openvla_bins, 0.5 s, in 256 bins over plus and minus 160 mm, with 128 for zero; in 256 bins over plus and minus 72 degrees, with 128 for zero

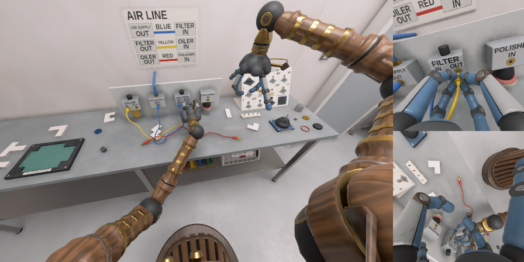R 244 -184 642, 0 68 73, -94 26 -24, 34, tips 0 -26 163, 146 0 157, -1 27 163, -146 0 158. L -57 -172 888, -20 -63 75, 82 -53 -23, 11, tips 0 14 178, 15 -1 178, 0 -16 178, -15 -1 179. Base. Camera 670, 0 -69 -73

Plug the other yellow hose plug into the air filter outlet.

128 128 128 128 128 128 45 128 128 128 128 128 128 128 128 128 128 128 128 127 126 130 128 128 128 0 128 128 128 128 128 128 128 128 128 128 128 128 128 128 128
